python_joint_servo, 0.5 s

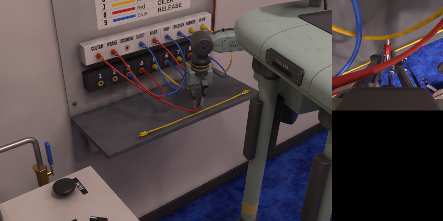R joints 53 99 -85 130 96 -88 89, 600 80 847, 9 -1 -100, -18 -98 0, 14. Torso joints 618. Base. Camera -605 657 1637, 80 -30 -53, -35 -94 -1
arm.servo_j([0.920, 1.734, -1.478, 2.274, 1.669, -1.532, 1.545])
arm.gripper.move(0.014)
torso.move(0.618)
base.move(0.000, 0.000, 0.000)

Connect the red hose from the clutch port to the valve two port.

arm.servo_j([0.886, 1.768, -1.354, 2.401, 1.791, -1.566, 1.491])
arm.gripper.move(0.000)
